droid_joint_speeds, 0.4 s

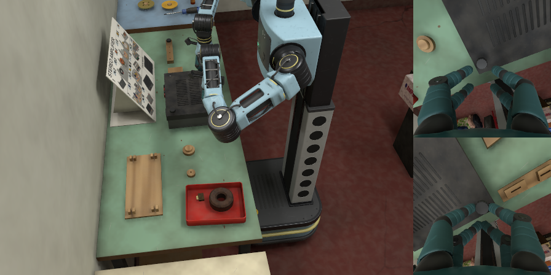R joints 76 67 -89 140 78 -87 -165, 316 -196 933, 0 0 -100, -53 -85 0, 19, tips 18 -17 131, 19 17 131, -19 5 131, -19 -6 131. L joints 66 27 -77 126 73 -104 160, 315 39 950, 0 0 -100, -40 -92 0, 31, tips 19 23 131, 19 -23 131, -19 -24 131, -19 23 131. Torso joints 720. Base. Camera 428 1248 2030, -5 -68 -73, -99 11 -4

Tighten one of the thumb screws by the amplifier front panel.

[-0.02, 0.00, -0.02, 0.00, -0.04, 0.02, 0.00, 0.96, 0.000, 0.000, 0.000, 0.000, 0.000, 0.000, 0.000, 0.000, 0.000, 0.000, 0.000, 0.000, 0.00, 0.00, 0.00, 0.00, 0.00, 0.00, 0.00, 0.72, 0.000, 0.000, 0.000, 0.000, 0.000, 0.000, 0.000, 0.000, 0.000, 0.000, 0.000, 0.000, 0.000, 0.000, 0.000, 0.000]
